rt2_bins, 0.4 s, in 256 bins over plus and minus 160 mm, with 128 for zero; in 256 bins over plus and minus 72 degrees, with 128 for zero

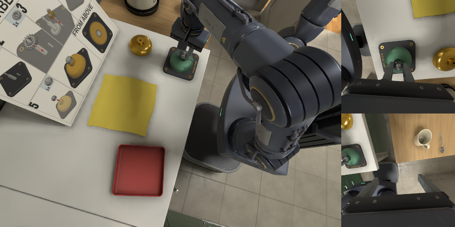R 353 -271 197, 0 0 -100, 0 -100 0, 110. L 415 -25 66, 0 0 -100, 99 -13 0, 24. Base. Camera 384 379 598, 0 -31 -95, -93 -34 11

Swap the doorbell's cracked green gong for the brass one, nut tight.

0 128 128 128 128 128 128 0 128 128 128 128 128 213 255 128 128 128
